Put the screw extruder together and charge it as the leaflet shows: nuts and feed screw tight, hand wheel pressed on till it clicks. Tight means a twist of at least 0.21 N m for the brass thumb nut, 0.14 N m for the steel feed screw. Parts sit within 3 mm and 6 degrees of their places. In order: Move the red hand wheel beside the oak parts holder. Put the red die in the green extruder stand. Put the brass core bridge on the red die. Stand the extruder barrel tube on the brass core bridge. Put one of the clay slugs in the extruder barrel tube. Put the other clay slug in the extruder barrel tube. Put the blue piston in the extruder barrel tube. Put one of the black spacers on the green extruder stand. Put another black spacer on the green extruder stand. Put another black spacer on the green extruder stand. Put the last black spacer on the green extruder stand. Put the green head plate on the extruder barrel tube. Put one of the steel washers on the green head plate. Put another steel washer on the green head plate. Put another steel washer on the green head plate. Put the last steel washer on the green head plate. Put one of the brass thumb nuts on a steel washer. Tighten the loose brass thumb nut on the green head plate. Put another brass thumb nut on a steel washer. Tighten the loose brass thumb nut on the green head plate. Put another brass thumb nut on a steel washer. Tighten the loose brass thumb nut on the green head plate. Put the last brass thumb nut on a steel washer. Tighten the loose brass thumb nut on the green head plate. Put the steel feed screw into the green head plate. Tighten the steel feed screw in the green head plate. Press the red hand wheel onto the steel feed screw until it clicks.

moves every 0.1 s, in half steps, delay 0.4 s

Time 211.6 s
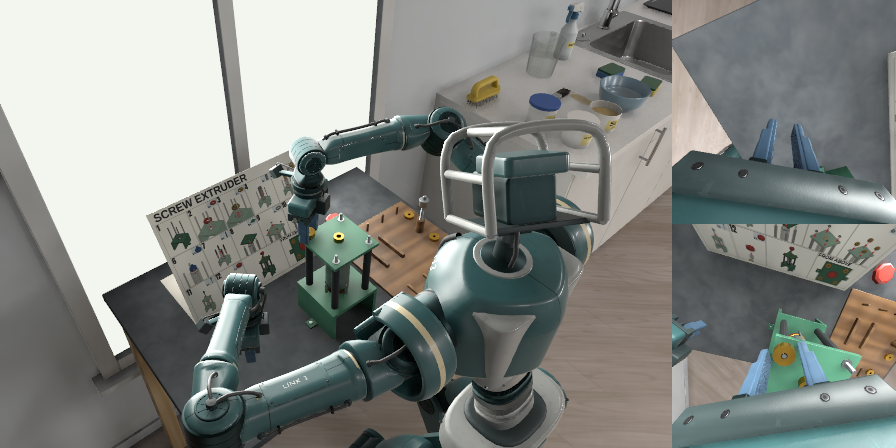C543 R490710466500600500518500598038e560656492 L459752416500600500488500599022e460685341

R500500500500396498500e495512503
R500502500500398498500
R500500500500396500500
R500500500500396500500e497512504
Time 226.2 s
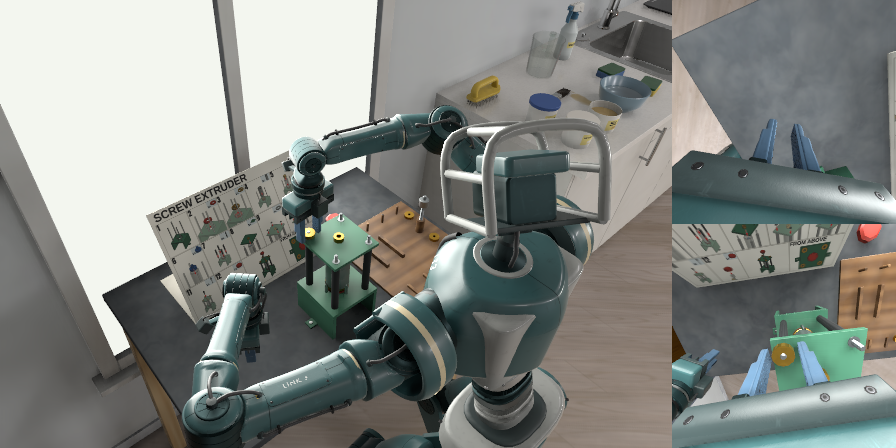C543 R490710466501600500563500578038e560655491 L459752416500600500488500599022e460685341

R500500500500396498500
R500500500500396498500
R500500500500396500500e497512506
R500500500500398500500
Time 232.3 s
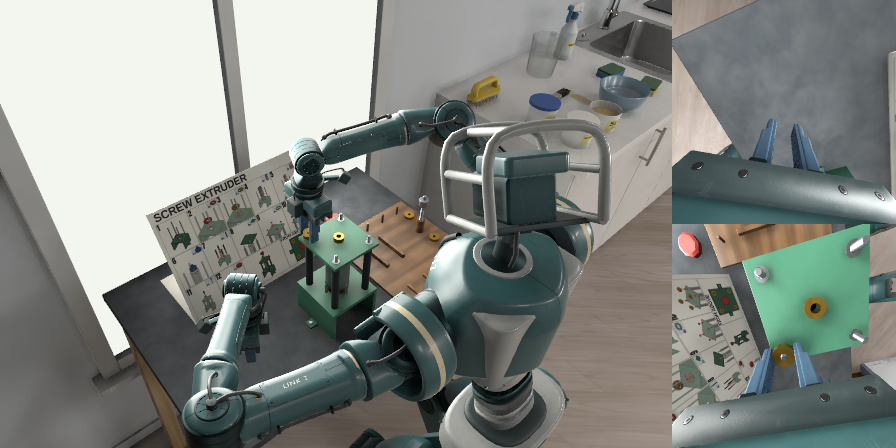C543 R490711466501600499562499422036e562646484 L459752416500600500488500599022e460685341

R500500500500418500500
R500500502500400500500
R500500500500396500500e498518516
R500502500500396498500
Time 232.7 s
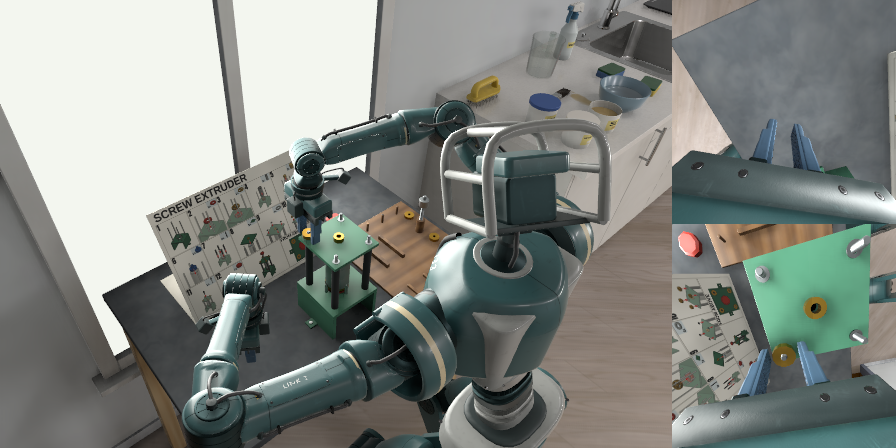C543 R490711466501600500568499426038e562647484 L459752416500600500488500599022e460685341

R500500500500398498500
R500500500498398500500e498516514
R500500500500396500500
R500500498500396500500
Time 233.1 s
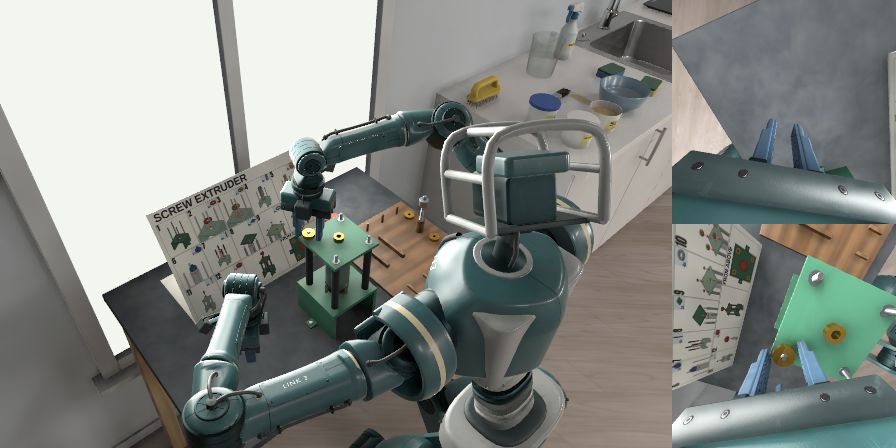C543 R490711466500600500600500492038e561651488 L459752416500600500488500599022e460685341

R500502500500396498500e496518510
R500502502500396498500
R500500500500396500500
R500500500500398500500e497514508
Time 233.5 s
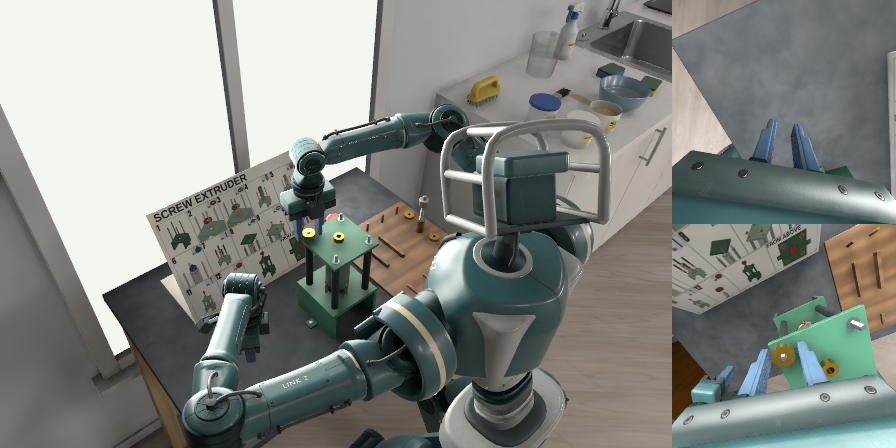C543 R490711466500600500576500565038e560655491 L459752416500600500488500599022e460685341

R500500500500398500500
R500500500500396498500
R500500500500396498500e497514504
R500500500500396500500
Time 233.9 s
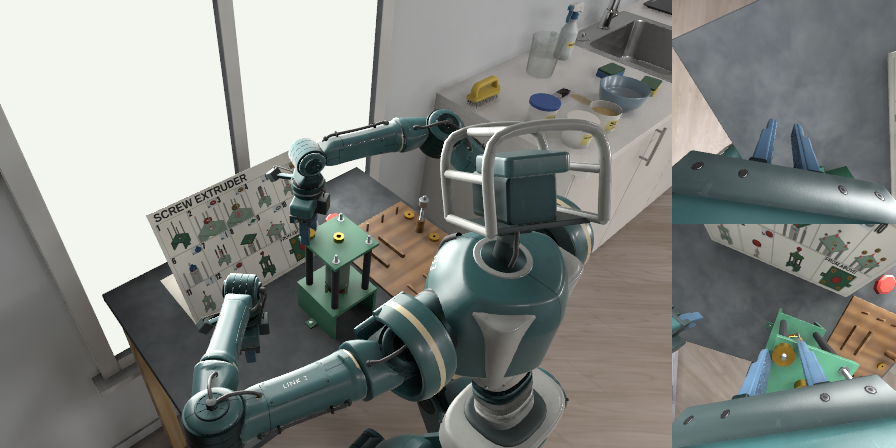C543 R490711466500600500508500600038e560659493 L459752416500600500488500599022e460685341

R500500500500396500500
R500502500500396500500e497512504
R500500500500396500500
R500500500500396500500
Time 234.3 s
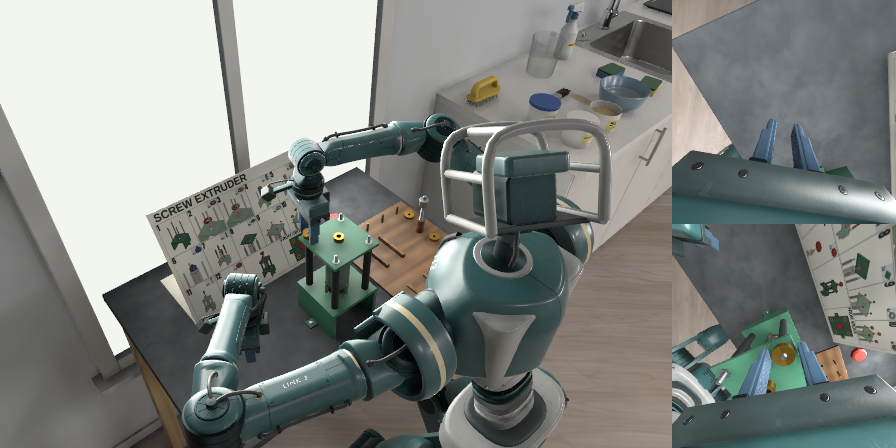C543 R490711466501600500444501583038e559662494 L459752416500600500488500599022e460685341

R500500500500396500500e496510501
R500500500500396500500
R500500498500396500500
R500502500500396500500e496508501
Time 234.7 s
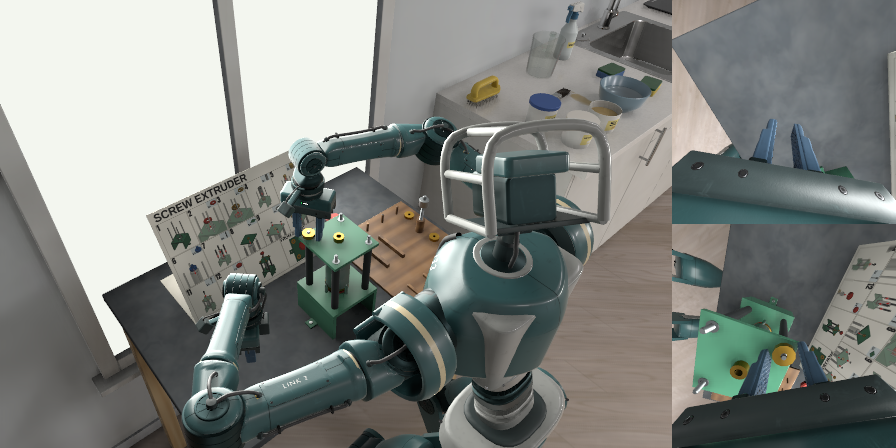C543 R490711466500600500400500509038e558666495 L459752416500600500488500599022e460685341

R500500500502396500500
R500500500502396500500
R500500500500404498500
R500500500500440498500
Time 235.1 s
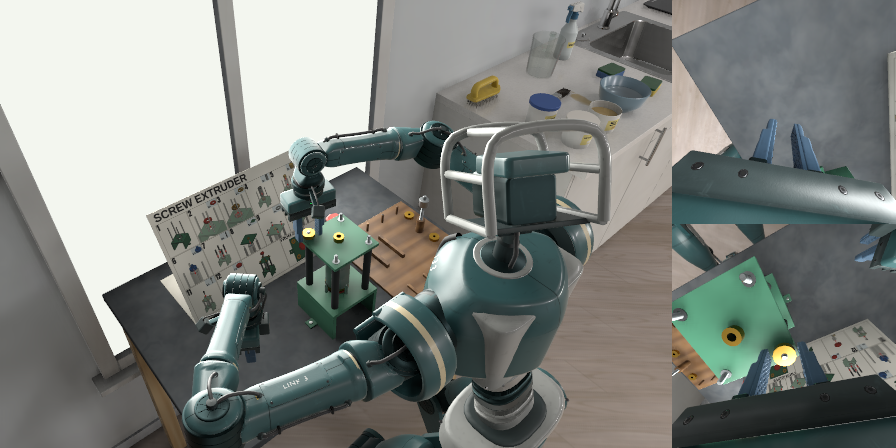C543 R490711466500600499424500436038e558668496 L459752416500600500488500599022e460685341

R500500500500478500500
hold
R500500500500502500462
hold
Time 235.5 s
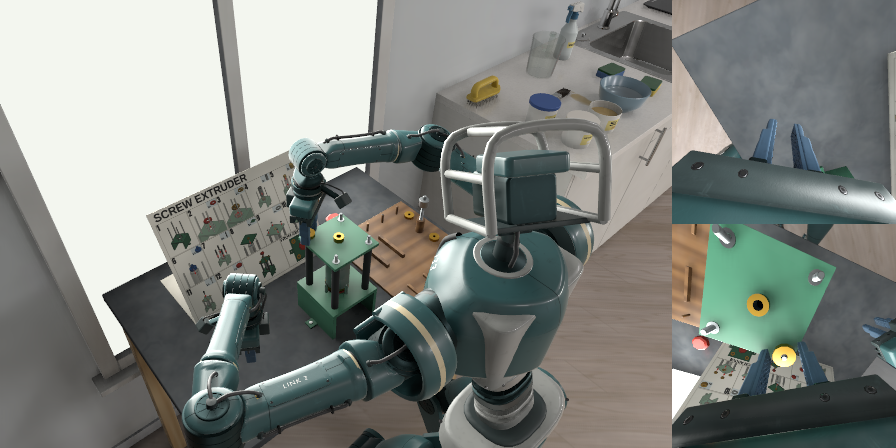C543 R490711466501600500480500402038e557670496 L459752416500600500488500599022e460685341

hold
hold
R500500500500508500500e506492501
R500500500500544500500e504488499
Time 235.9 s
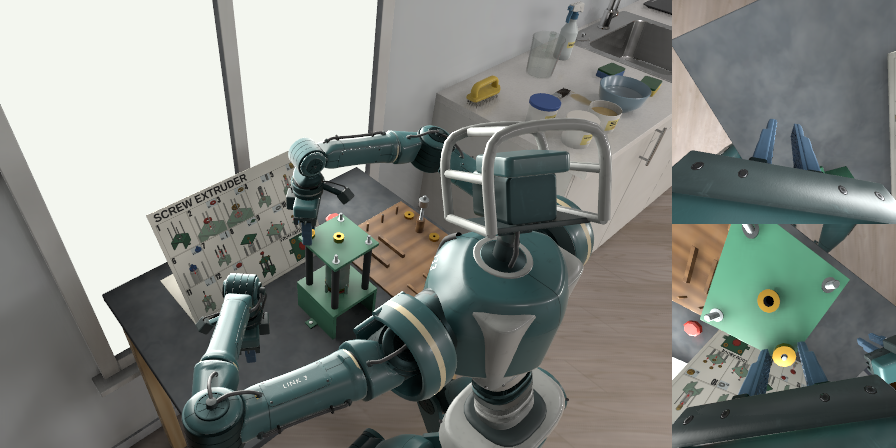C543 R490711466501600500489500401030e557670496 L459752416500600500488500599022e460685341

R500500500500582500500
R500500500500600502500
R500500500500604502500e504490501
R500500502500606500500
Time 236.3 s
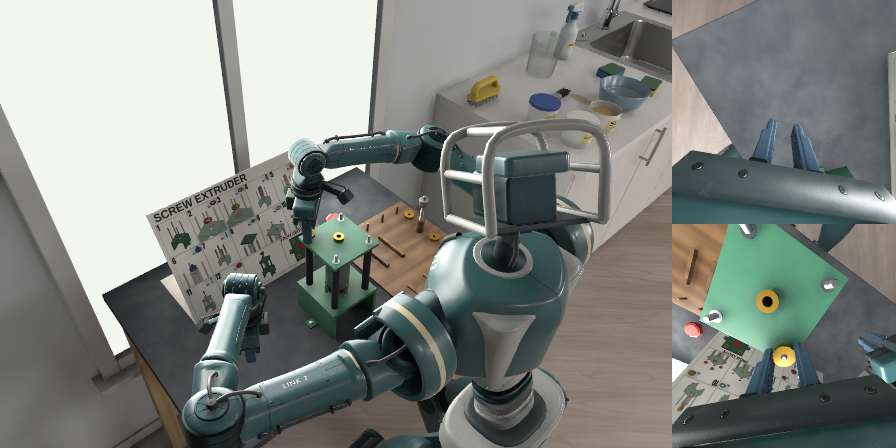C543 R490711466501600500482500402027e557669496 L459752416500600500488500599022e460685341

R500500502500606500500
R500500502500604502500e504486499
R502500502500604502500
R502500502500604500500
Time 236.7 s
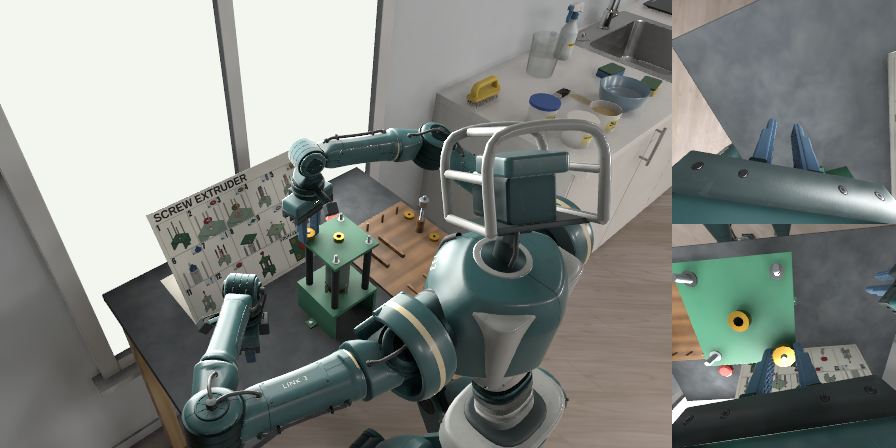C543 R490711466501600500420501440027e557667495 L459752416500600500488500599022e460685341

R502500502500606500500e505484497
R502500502502606500500
R502500502502604500500
R502500502500604500500e505480495
